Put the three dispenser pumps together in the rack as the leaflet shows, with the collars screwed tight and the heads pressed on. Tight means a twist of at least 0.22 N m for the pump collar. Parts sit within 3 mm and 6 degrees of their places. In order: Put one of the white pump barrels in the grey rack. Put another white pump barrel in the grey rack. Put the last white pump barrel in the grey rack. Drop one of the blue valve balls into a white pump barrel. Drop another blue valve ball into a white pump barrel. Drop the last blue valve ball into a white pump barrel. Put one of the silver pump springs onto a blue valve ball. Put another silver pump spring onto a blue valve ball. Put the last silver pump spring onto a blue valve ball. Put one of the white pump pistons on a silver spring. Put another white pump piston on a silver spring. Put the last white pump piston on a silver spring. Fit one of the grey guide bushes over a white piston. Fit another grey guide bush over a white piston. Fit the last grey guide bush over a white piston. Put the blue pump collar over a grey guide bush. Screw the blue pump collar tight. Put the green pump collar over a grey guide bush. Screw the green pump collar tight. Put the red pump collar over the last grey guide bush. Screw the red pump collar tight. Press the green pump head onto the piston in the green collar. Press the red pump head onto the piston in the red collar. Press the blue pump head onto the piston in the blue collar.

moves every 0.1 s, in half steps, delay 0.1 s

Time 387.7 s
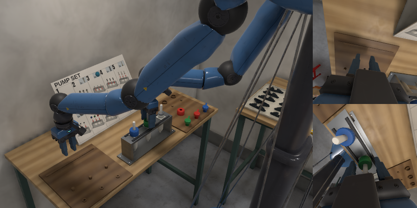C533 R489696512501600500453500588058e569633511 L411707477500600500567500575030e481620449

hold
R502500499500500500496
hold
R500498500500500500496
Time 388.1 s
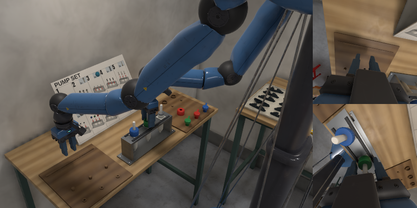C533 R489696512501600500453501588050e569633511 L411707477500600500567500575030e481620449

hold
R500500500500500500496
hold
R500500500500500500496
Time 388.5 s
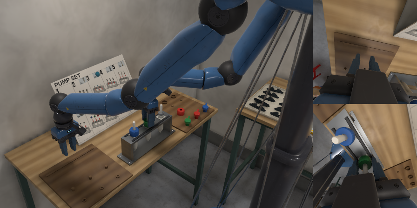C533 R489696512501600500453501588042e569633511 L411707477500600500567500575030e481620449

hold
R500498500500500500496
hold
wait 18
R500500500500506500500
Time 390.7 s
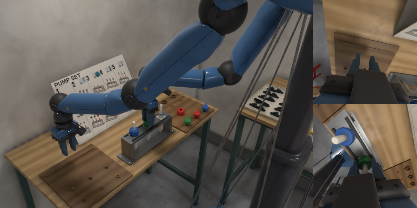C533 R489696512501600500453501588038e569632511 L411707477500600500567500575030e481620449

R502500499500516500500
R500500500500526500500
R500500500500530500500
R500498500500530500500
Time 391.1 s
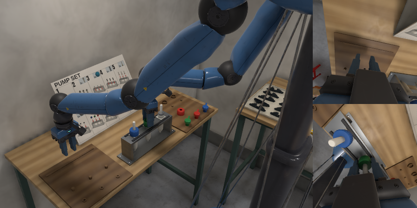C533 R489696512501600500466501594038e569632511 L411707477500600500567500575030e481620449

R502498499500530500500
R502500499500532500500
R500500500500530500500
R500500500500530500500
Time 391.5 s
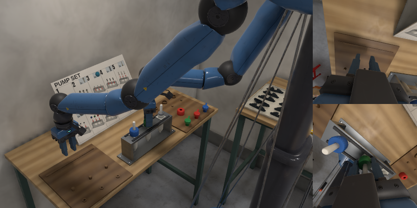C533 R489696512501600500489500599038e569633511 L411707477500600500567500575030e481620449

R502498499500530500500
R502498499500530500500
R500500500500530500500
R500500500500530500500
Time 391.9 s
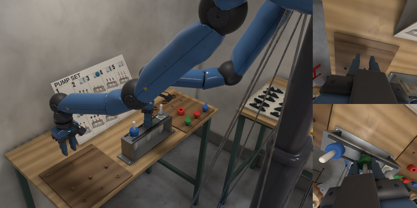C533 R489696512501600500512500599038e569633511 L411707477500600500567500575030e481620449

R502500499500530500500
R502498499500530500500
R502498499500530500500
R500500500500530500500
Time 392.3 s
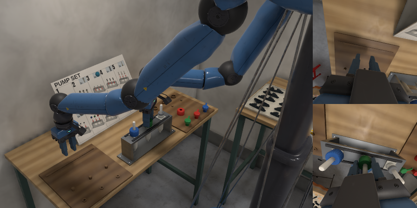C533 R489696512501600499535500594038e569633511 L411707477500600500567500575030e481620449

R500500500500530500500
R500498500500526500500
R502498499500514500500
hold
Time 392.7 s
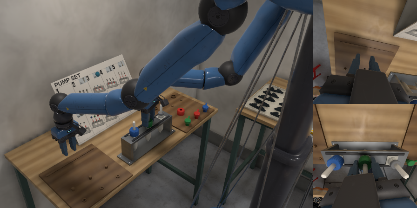C533 R489696512500600499553500585038e569633511 L411707477500600500567500575030e481620449

hold
R500500500499512498500
R500500500499540498500
R502500499500562500500
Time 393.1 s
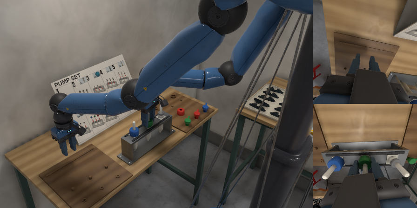C533 R489696512501600499560500580038e569633511 L411707477500600500567500575030e481620449

R502500499500572500500
R502500499500574500500
R500500500500574500500
R500500500500566500500
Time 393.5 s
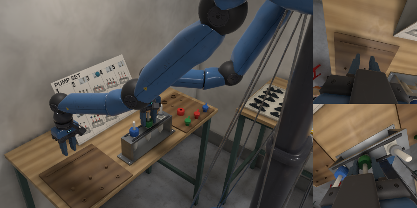C533 R489696512500600499592500538038e569633511 L411707477500600500567500575030e481620449

R498500501500548500500
R500500500500532500496
R500500500500526500500
R500500500500526500500
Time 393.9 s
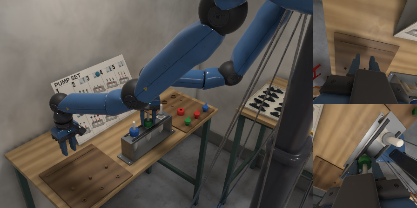C533 R489696512500600499600500507038e569633511 L411707477500600500567500575030e481620449

R500500500500494500500
R500500500500482500506
R500500500500494500500
hold
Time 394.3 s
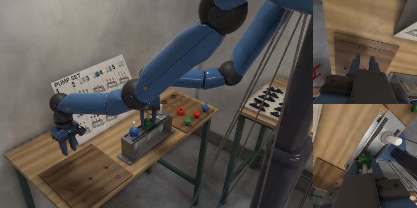C533 R489696512500600499600500507038e569633511 L411707477500600500567500575030e481620449

hold
R500500500500500500520
hold
hold
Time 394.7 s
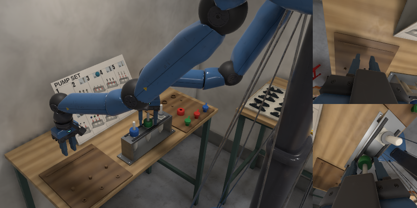C533 R489696512500600499600500507058e569633511 L411707477500600500567500575030e481620449

hold
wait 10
R500498500500492500500
R500498500500470500500
R500500500500448500500
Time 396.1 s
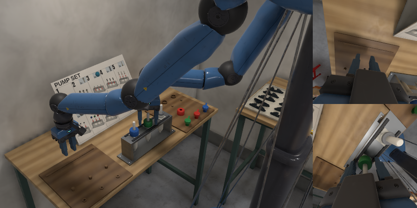C533 R489696512500600499599500517058e569633511 L411707477500600500567500575030e481620449

R502500499500440500500
R500500500500440500500
R501500502500440500500
R501498502498440501500
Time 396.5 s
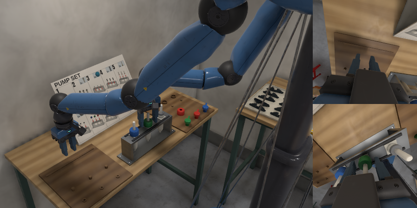C533 R489696512501600499581500559058e569633511 L411707477500600500567500575030e481620449

R500498500498440501500
R500500500500440500500
R502500499500446500500
R500500497500470500500
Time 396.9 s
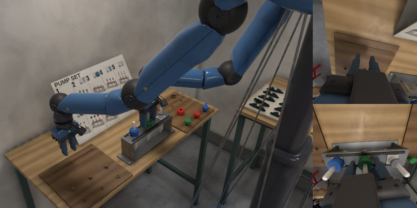C533 R489696512501600499547501588058e569633511 L411707477500600500567500575030e481620449

hold
R500498500
hold
hold
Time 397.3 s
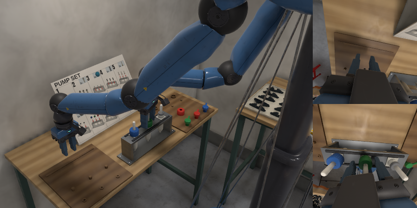C533 R489696512501600499544500590058e569632511 L411707477500600500567500575030e481620449

hold
hold
R500500500501500502496
hold
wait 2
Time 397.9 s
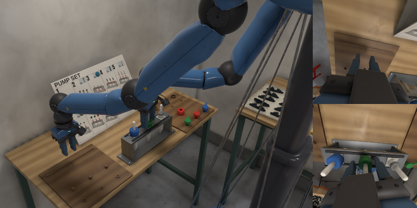C533 R489696512500600499544500590058e569633511 L411707477500600500567500575030e481620449

R500500500499500498496
hold
R500498500500500500496
hold
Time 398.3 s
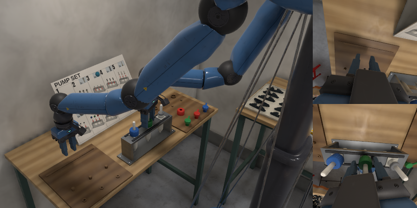C533 R489696512501600499544500590047e569632511 L411707477500600500567500575030e481620449

R500500500500500500496
hold
R500500500500500500496
hold
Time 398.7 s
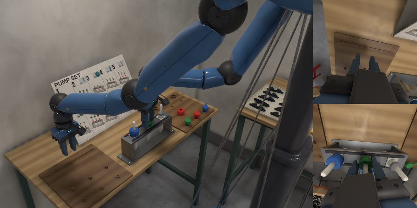C533 R489696512501600499544500590039e568632511 L411707477500600500567500575030e481620449

R502498499500500500496
hold
R500500500
R500500500500500500506
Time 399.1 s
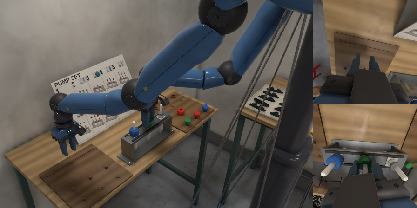C533 R489696512501600499544500590038e569632511 L411707477500600500567500575030e481620449

hold
hold
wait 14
R500498500500502500500
R500498500500510500500
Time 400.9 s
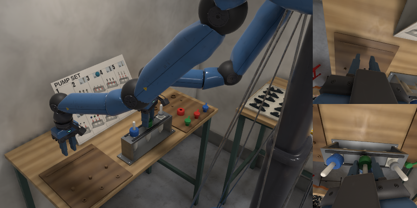C533 R489696512501600499545500589038e568632511 L411707477500600500567500575030e481620449

R500500500500518500500
R502500499500520500500
R502500499500522500500
R500500500500524500500
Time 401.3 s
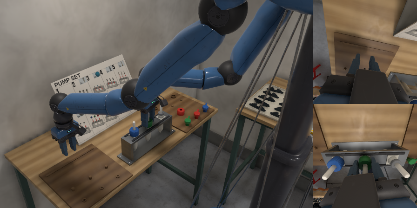C533 R489696512501600499557500582038e569633511 L411707477500600500567500575030e481620449

R500500500500520500500
R500500500500514500500
R500500500500510500500
R500500500500508500500
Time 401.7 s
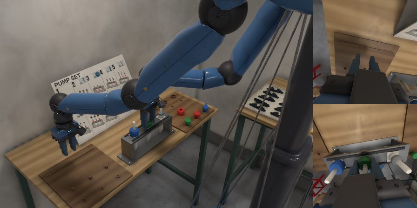C533 R489696512501600499566500575037e569632511 L411707477500600500567500575030e481620449

R502500499500508500506
R502500499500508500500
R500498500500506500500
R500498500500508500500
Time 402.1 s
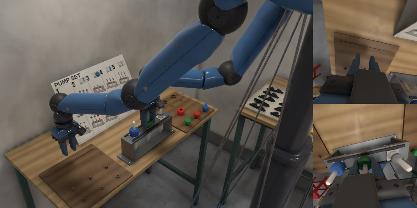C533 R489696512501600499570500571037e569633511 L411707477500600500567500575030e481620449

R500498500500508500500
R500500500500510500500
R500500500500516500500
R502500499500498500500
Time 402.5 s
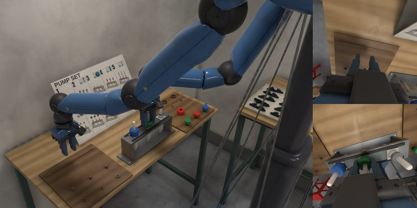C533 R489696512501600499575500566037e569632511 L411707477500600500567500575030e481620449

hold
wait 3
R500500500500500500521
hold
hold
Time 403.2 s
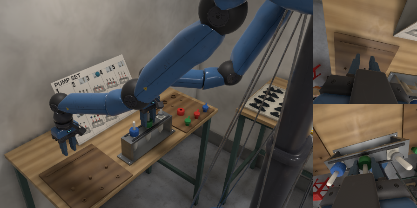C533 R489696512501600499572500569037e569632511 L411707477500600500567500575030e481620449

hold
hold
R500498500
hold
hold
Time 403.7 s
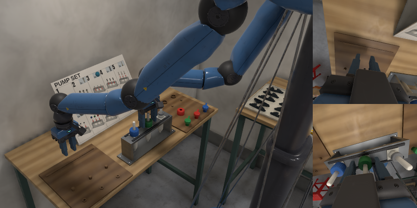C533 R489696512501600499572500569058e569632511 L411707477500600500567500575030e481620449

hold
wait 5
R500486500
R500470500
R503456500500498500500
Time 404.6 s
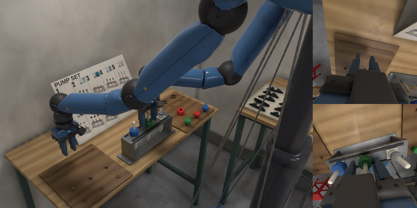C533 R489693512501600499572500569058e569633511 L411707477500600500567500575030e481620449

R504444502
R504436512501498502500
R504440526
R509464553502498499500
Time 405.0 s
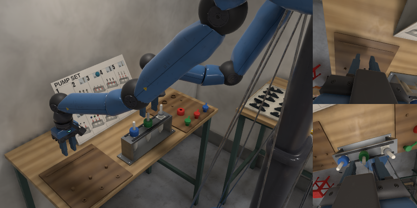C533 R490680515500600500571500570058e569633512 L411707477500600500567500575030e481620449

R511488576502498499496
R515500585500498500500
R521504586499498498500
R535508578500498500506
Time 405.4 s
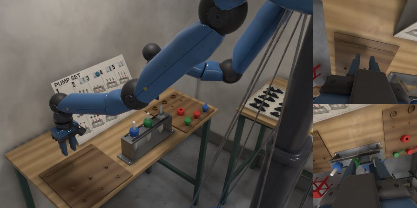C533 R493679533500600499570500571055e570633517 L411707477500600500567500575030e481620449

R549512571502498499500
R555514569502498499500
R554514567500498500500
R554518560501498502500
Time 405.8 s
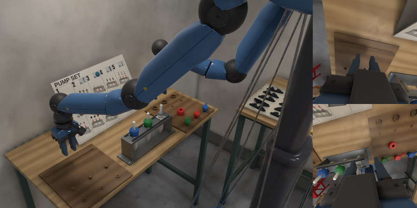C533 R504682548500600499569500573054e578635520 L411707477500600500567500575030e481620449

R556526553502498499500
R557536548502498499500
R559544541
R563550538500498500500
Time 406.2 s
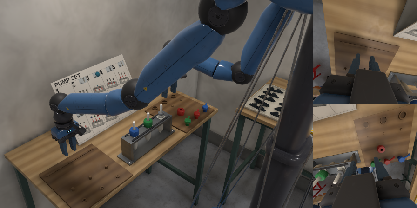C533 R517690559501600500568500574054e586637520 L411707477500600500567500575030e481620449

R560550538500496500500
R558552539
R553556535
R532560524
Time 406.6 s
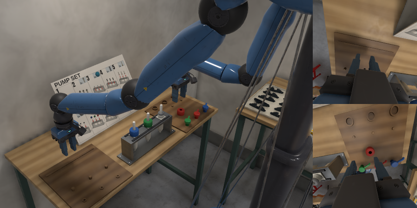C533 R529702567500600499566500575054e593639519 L411707477500600500567500575030e481620449

R513564511
R504560505503498500500
R501552502
R500542503
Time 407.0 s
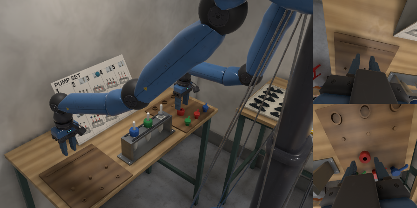C533 R531715569500600500566500575054e592638520 L411707477500600500567500575030e481620449

R500534503
R500526500
R502516499
R500508500
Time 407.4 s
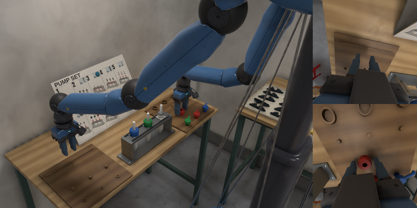C533 R531721569500600500566500575054e590638521 L411707477500600500567500575030e481620449

hold
hold
hold
R502498499500500500481
R500498497
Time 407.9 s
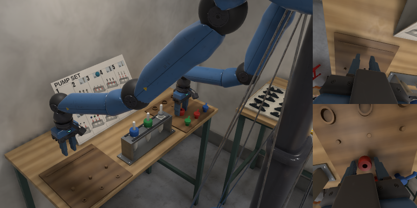C533 R531721569500600500566500575054e590638521 L411707477500600500567500575030e481620449

R499500498
hold
hold
hold
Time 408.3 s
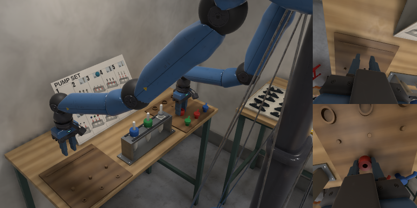C533 R531721569500600500566500575038e590638521 L411707477500600500567500575030e481620449

hold
R500500500500500500495
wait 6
R500486500
R502472499
R502458499
R503446500
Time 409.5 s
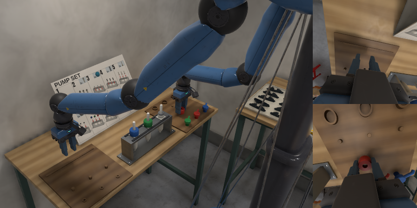C533 R531717569500600500566500575038e592638520 L411707477500600500567500575030e481620449

R501432502
R500422500
R499418498
R492420496
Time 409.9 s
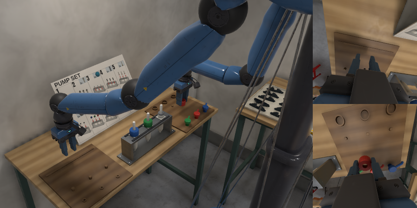C533 R531702569500600501566500575038e594639519 L411707477500600500567500575030e481620449

R473434477
R455450459
R447458447
R447460445
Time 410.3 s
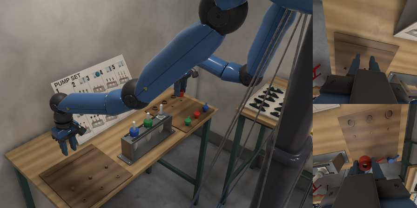C533 R524688563500600501566499575038e590638519 L411707477500600500567500575030e481620449

R447462445
R450466445
R454468444
R459470441
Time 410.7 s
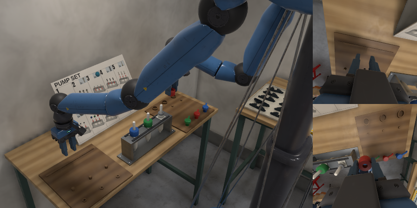C533 R513680551500600501566499575038e584637518 L411707477500600500567500575030e481620449

R468482439
R475492439
R481498444
R485500452
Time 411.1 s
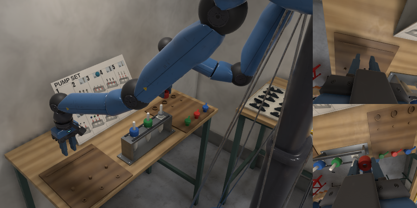C533 R506677537500600501566499575038e581637516 L411707477500600500567500575030e481620449

R489500461
R490500470
R493506480
R496512488
